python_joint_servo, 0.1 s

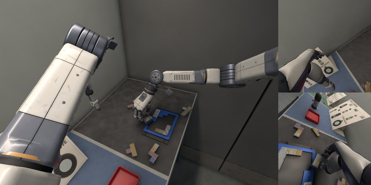R joints 26 42 -32 81 78 -65 -58, 541 -266 919, 1 -1 -100, 40 92 0, 16, tips 15 30 124, 23 60 126, 5 61 125, -10 43 56, -22 42 51. L joints 77 12 -70 87 41 -92 65, 625 -21 1190, 0 0 -100, -100 0 0, 96, tips 15 12 123, 21 -106 124, 4 -106 125, -13 -107 122, -28 -104 102. Torso joints 870. Base. Camera 290 195 1481, 40 -69 -60, -89 -46 -6
right.servo_j([0.459, 0.724, -0.557, 1.407, 1.358, -1.126, -1.010])
right.gripper.move(0.016)
right.move_thumb(0.015, 0.030, 0.124)
right.move_index(0.023, 0.060, 0.126)
right.move_middle(0.005, 0.061, 0.125)
right.move_ring(-0.010, 0.043, 0.056)
right.move_little(-0.022, 0.042, 0.051)
left.servo_j([1.345, 0.214, -1.224, 1.519, 0.722, -1.598, 1.137])
left.gripper.move(0.096)
left.move_thumb(0.015, 0.012, 0.123)
left.move_index(0.021, -0.106, 0.124)
left.move_middle(0.004, -0.106, 0.125)
left.move_ring(-0.013, -0.107, 0.122)
left.move_little(-0.028, -0.104, 0.102)
torso.move(0.870)
base.move(0.000, 0.000, 0.000)

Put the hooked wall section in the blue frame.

right.servo_j([0.513, 0.734, -0.587, 1.320, 1.499, -1.318, -1.365])
right.gripper.move(0.001)
right.move_thumb(0.018, 0.057, 0.114)
right.move_index(0.021, 0.044, 0.119)
right.move_middle(0.005, 0.048, 0.119)
left.servo_j([1.345, 0.214, -1.224, 1.520, 0.722, -1.599, 1.137])
